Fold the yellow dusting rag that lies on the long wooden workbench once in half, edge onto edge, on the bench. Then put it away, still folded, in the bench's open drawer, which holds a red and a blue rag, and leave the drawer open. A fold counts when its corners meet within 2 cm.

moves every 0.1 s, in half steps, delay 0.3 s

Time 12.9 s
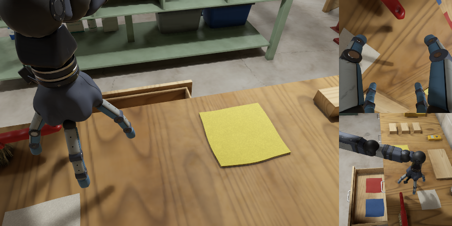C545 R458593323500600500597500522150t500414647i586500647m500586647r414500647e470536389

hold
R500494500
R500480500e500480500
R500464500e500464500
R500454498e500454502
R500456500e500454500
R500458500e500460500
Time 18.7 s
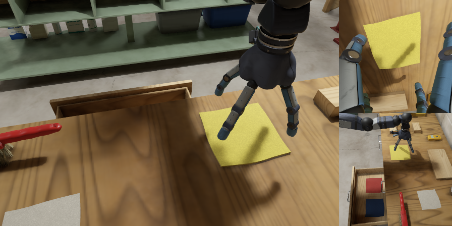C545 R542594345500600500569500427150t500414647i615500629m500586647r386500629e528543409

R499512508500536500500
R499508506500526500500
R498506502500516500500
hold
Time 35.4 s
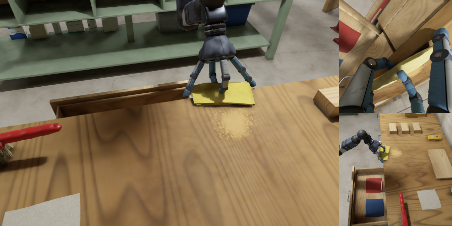C545 R534617388512584446519445419014t500487641i601500640m500517641r403500642e514604476

R499508508494500499500i509500493r489500492
R499506506492500497500t500501501m500503502
R498504504492500499500t500504499i501500499m500495499r497500498
R500502502494500499500t500511495i497500502m500485493r502500502
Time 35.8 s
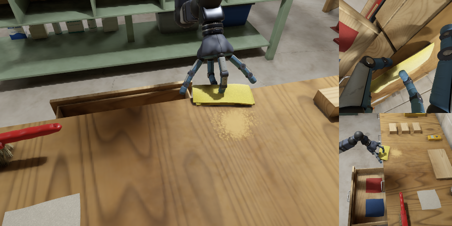C545 R533618390513579440518439423029t500479646i610500633m500523645r392500635e512605483

R500500498494500499500t500503500i500499500m500498499r499500499
R500500498494500499500t500502499i500499500m500493497r499500499
R500500498494500499500t500508496i497500503m500483492r502500501
R502498496494500499500t500519488i494500505m499469481r505500504
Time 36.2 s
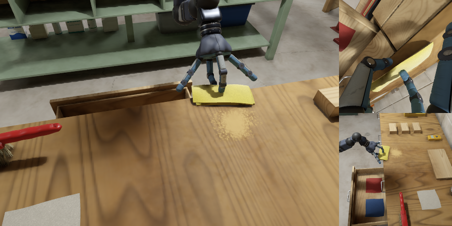C545 R533618391515575435517434427025t500482645i613500630m500523647r387500630e511605488

Rt500522486i494500505m500466477r507500505
R500502502i494500505m500471480r506500504
R500504504500500500500t500514491i494500505r504500503
Ri493500505
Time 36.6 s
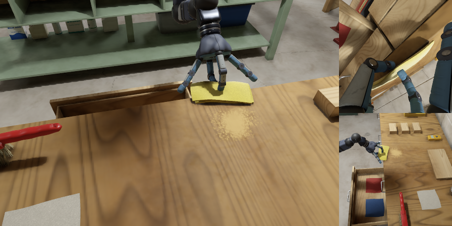C545 R533617390515571431516430431007t500491641i611500632m500513642r391500634e511605490

Rr499500499
Rt500515490
Ri496500502m500471480
Ri496500502r498500499
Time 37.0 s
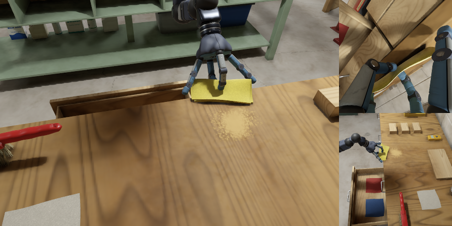C545 R533616390516570430516429432004t500493641i604500638m500513642r400500640e511605491

Ri496500502
R498504504i495500503r497500498
Ri495500502
R498504502i496500502m500470479
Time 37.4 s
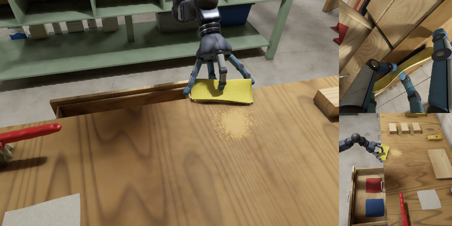C545 R533616390516570430516429432003t500493641i599500641m500513642r402500642e511605491

R498500502
R500492504i497500501
R499482506t500516489
R495470506504500500500i497500501
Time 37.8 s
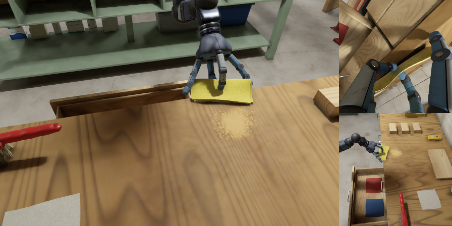C545 R533616390516570430516429432003t500493641i593500644m500512643r402500642e511605491

R490464505504502500500m500471478
R480466502502508502500
R464468497502512502500
R447474494502514500500
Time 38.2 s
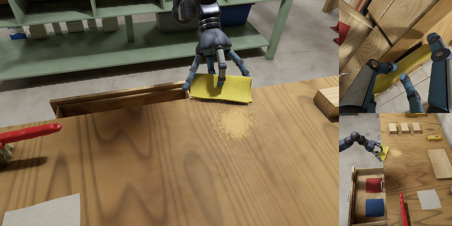C545 R533612391516571432516430430003t500493641i590500645m500511643r402500642e511605488

R439482495502518500500
R434490498502520500500
R432494500502520500500
R432498502502522502500
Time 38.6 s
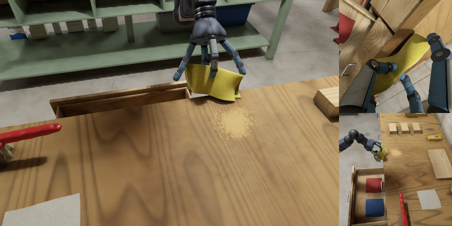C545 R525605391510572432510431428003t500493641i590500645m500511643r402500642e512605483

R432502506504522502500
R430504506502520500500
R430504506502520500500
R430506508502522502500
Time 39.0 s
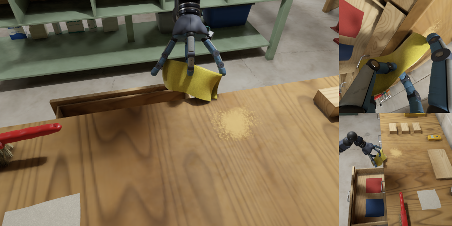C545 R510604391500573432499432427003t500493641i590500645m501511643r402500642e511604481

R432506508502522502500
R433508510502522500500
R434506508502520500500
R460502505
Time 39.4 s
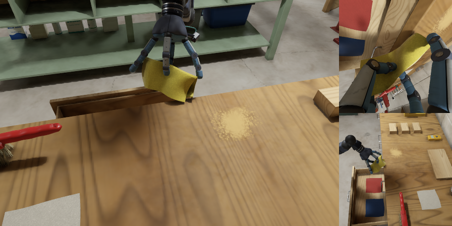C545 R494605392489575434487433427003t500493641i590500645m501511643r402500642e510604481

R488500501500504502500
R498500500
hold
hold
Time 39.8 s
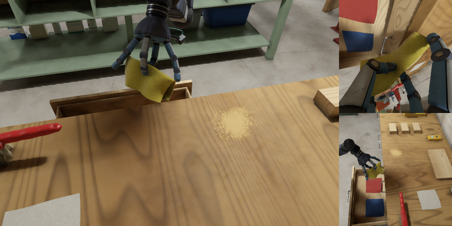C545 R481606394481576437478434428003t500493641i590500645m501511643r402500642e508604480

hold
hold
hold
hold
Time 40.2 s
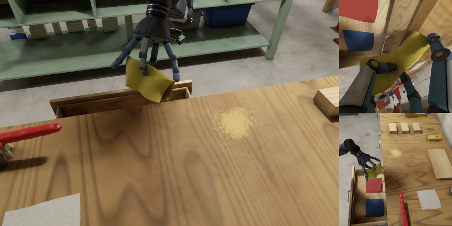C545 R481606394480575437478434428003t500493641i590500645m501511643r402500642e508604480

hold
hold
hold
hold
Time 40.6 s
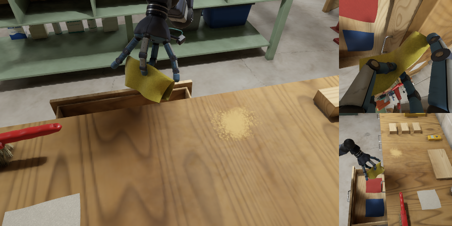C545 R481606394480575437478434428003t500493641i590500645m501511643r402500642e508604480

hold
hold
hold
hold
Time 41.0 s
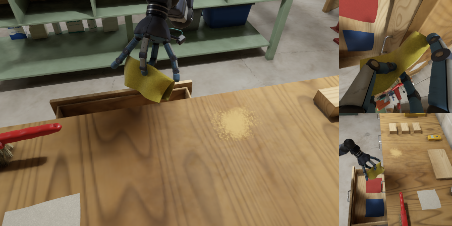C545 R481606394480575437478434428003t500493641i590500645m501511643r402500642e508604480

hold
hold
hold
hold
